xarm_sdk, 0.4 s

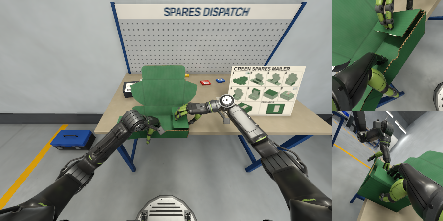R 482 -95 73, 1 50 -87, 0 87 50, 69, tips 15 9 125, 21 93 125, 4 94 125, -13 88 122, -28 90 108. L 438 66 21, -6 3 -100, -91 41 6, 96, tips 15 12 123, 21 -104 125, 4 -106 125, -13 -107 122, -28 -105 102. Base. Head 0 45. Camera 102 0 533, 71 0 -71, 0 -100 0
right.set_servo_cartesian([481.9, -95.2, 72.5, 150.0, 0.5, 179.9])
right.set_gripper_position(614)
right.move_thumb(15.1, 9.0, 124.9)
right.move_index(21.0, 92.9, 125.4)
right.move_middle(4.2, 93.7, 124.7)
right.move_ring(-12.7, 88.0, 121.6)
right.move_little(-27.8, 90.2, 108.4)
left.set_servo_cartesian([437.9, 66.4, 20.9, 176.3, 0.1, -114.1])
left.set_gripper_position(850)
left.move_thumb(15.3, 12.3, 122.7)
left.move_index(21.2, -104.4, 124.7)
left.move_middle(4.1, -106.0, 125.3)
left.move_ring(-12.5, -106.5, 121.7)
left.move_little(-27.9, -104.6, 102.1)
base.move(0.0, 0.0, 0.0)
head.move(0.0, 45.1)

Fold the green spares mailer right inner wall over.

right.set_servo_cartesian([481.3, -95.3, 64.3, 153.0, -0.2, 179.9])
right.set_gripper_position(585)
right.move_thumb(15.0, 9.4, 125.0)
right.move_index(21.0, 90.3, 125.7)
right.move_middle(4.1, 89.9, 125.1)
right.move_ring(-12.7, 87.6, 121.6)
right.move_little(-27.8, 90.0, 108.5)
left.set_servo_cartesian([435.4, 66.5, 13.7, 174.4, -0.1, -114.4])
left.move_thumb(14.8, 11.9, 123.2)
left.move_index(21.2, -106.1, 123.9)
left.move_middle(5.3, -104.5, 126.5)
left.move_ring(-12.5, -106.6, 121.6)
left.move_little(-28.4, -104.7, 101.8)
base.move(0.0, -0.1, 0.0)
head.move(-0.1, 45.1)
